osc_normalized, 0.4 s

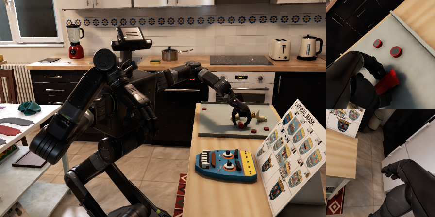R 380 -349 291, 0 0 -100, 100 0 0, 96, tips 15 -12 123, 21 106 124, 4 106 125, -13 107 122, -28 104 102. L 427 424 32, 0 0 -100, -90 -44 0, 37, tips 15 -20 125, 24 -73 125, 6 -73 125, -10 -40 66, -21 -39 59. Base. Camera 915 -985 651, -54 77 -34, 82 57 -3

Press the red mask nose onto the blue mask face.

[0.000, 0.000, 0.000, 0.000, 0.000, 0.000, -1.00, 0.000, 0.000, 0.000, 0.000, 0.000, 0.000, 0.000, 0.000, 0.000, 0.000, 0.000, 0.000, 0.000, 0.000, 0.000, 0.000, 0.001, -0.008, 0.000, 0.000, 0.000, 0.45, 0.000, -0.032, -0.001, 0.000, 0.032, 0.002, 0.000, 0.036, 0.001, 0.001, 0.002, 0.010, 0.000, 0.000, 0.000, 0.000, 0.000, 0.000]
